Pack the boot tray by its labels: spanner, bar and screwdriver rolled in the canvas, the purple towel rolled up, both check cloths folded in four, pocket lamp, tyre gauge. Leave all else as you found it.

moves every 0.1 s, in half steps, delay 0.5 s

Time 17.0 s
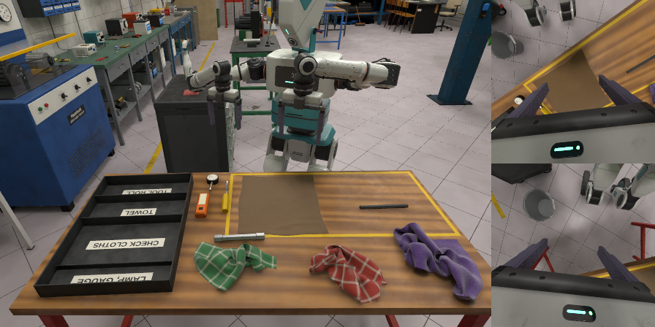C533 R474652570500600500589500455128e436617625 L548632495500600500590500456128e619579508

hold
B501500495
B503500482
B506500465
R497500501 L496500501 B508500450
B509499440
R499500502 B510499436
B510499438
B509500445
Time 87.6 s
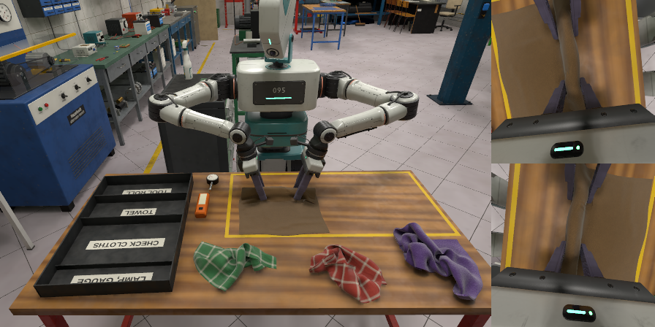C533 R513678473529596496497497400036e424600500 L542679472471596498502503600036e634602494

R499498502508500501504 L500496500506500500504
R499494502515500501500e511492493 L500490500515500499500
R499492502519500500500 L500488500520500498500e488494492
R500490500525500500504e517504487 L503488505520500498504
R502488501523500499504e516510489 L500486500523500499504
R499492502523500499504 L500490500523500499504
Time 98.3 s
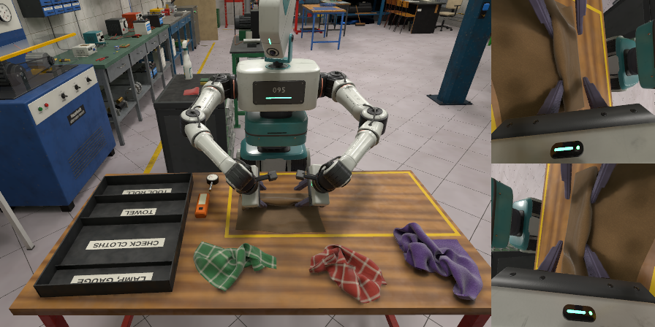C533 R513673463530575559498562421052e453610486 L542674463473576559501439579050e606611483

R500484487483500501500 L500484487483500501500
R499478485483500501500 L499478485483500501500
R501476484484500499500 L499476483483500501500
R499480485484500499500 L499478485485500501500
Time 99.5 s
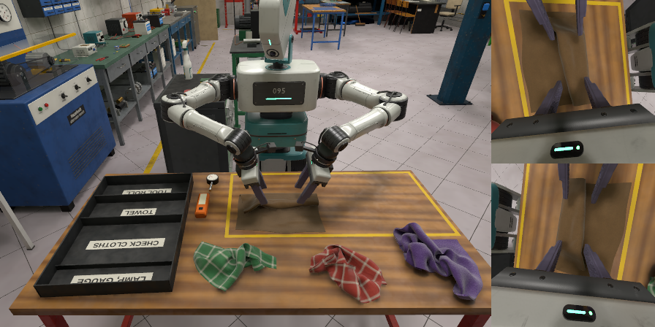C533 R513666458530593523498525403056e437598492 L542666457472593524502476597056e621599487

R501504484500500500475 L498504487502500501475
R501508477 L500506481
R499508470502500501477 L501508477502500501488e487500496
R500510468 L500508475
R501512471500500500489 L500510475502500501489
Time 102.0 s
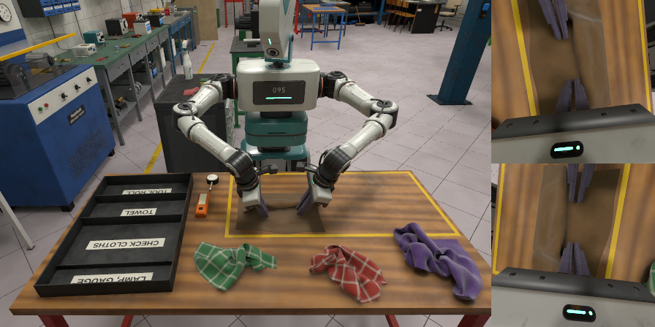C533 R513678447530592524498526403006e446605488 L542678449471592526502473596008e614606484

R499504504494500500500 L499504502492500499500
R499504504491500501506 L499506502492500499504
R499504504491500501500 L499506502492500499500
R499506504492500499505 L499506502491500501504
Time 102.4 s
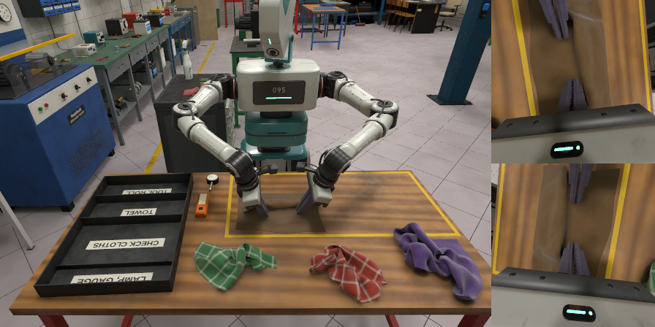C533 R513678447529593524498526403006e446605488 L542679449471592526502474596007e614606485

R500506506494500500500 L501506504492500499500
R500506506494500500504 L501506504494500500504
R499504508 L501506504496500501500
R499504508497500501505 L501506504496500499504
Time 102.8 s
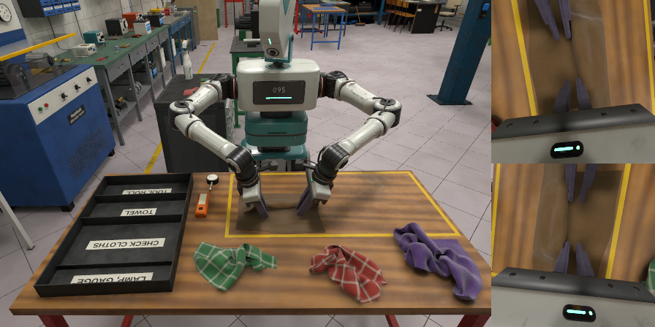C533 R513678448529594518498520402016e443604489 L541679449471594520502480598015e617605485

R499504508497500501500 L502506507498500499500
R499504508498500499504 L502506507498500499505
R499504508 L502506507
R498504506500500500504 L500506506500500500504
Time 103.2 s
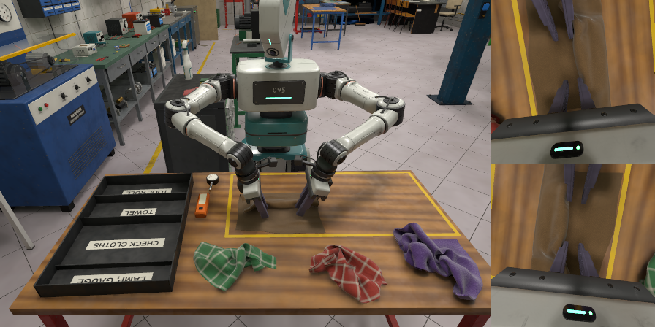C533 R513678449529595513498514401025e440603490 L541679450471595514502486599023e620604486

R498504506499500502500 L500506506500500500500
R499506504 L501506504500500500500
R499506504500500500500
hold
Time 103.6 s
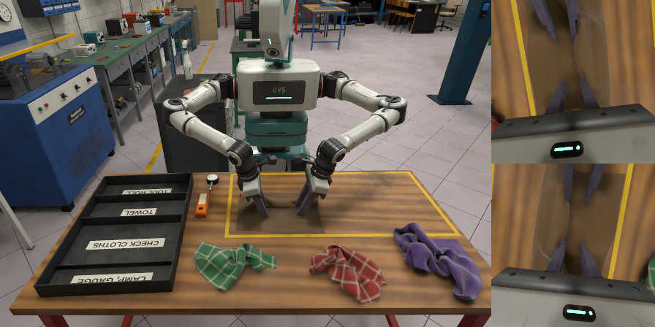C533 R513678450529595510498511401034e438602491 L541679451471595511502489599032e622603487

hold
R499504502
R499504502502500501507 L501506503502500501505
R499504504 L501506504
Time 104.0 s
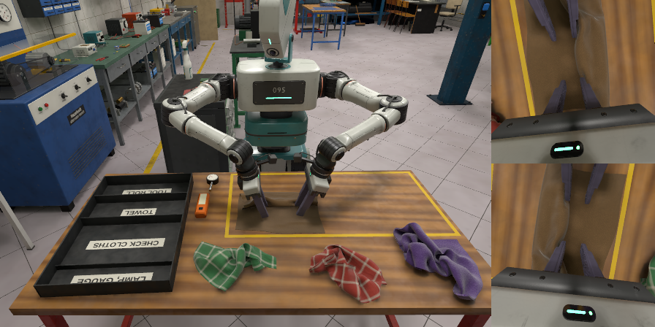C533 R513679451529595509498510401038e437602492 L541679452471595510502491600036e623603488

R500504506500500500514 L500506506501500498511
R499506508 L501506509
R497506508500500500507 L501508509502500501505
R496506511 L501508509502500501500
R496508511502500501507 L501510511503500499506
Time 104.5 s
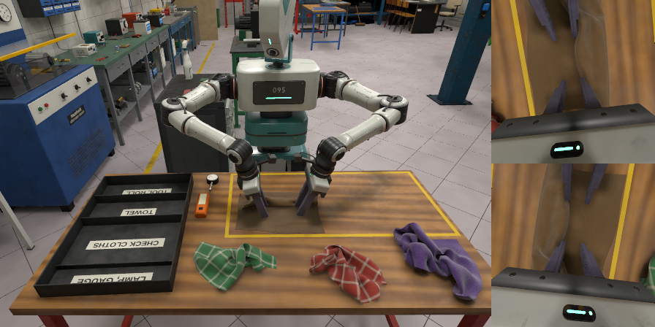C533 R513679451529595509498510400038e436602492 L541679452471595510502491600036e623603488

R498508512502500501500 L503510511503500499500
R499508510502500501505 L503510509502500501504
R499508510 L503508511504500499500
R499508508506500502505 L503508509507498498505
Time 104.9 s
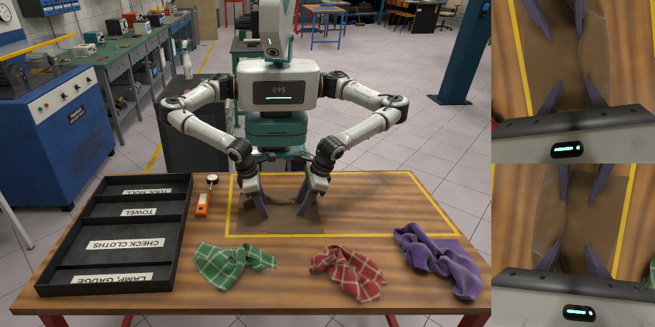C533 R513678452529595507498508400059e435601493 L541679453471595509502492600052e624603488

R499506510508500501500 L501508511
R499506510508500501504 L501506509509500499504
R499506510508500501500 L501506511
R499504510508500501505 L499506508511500499505
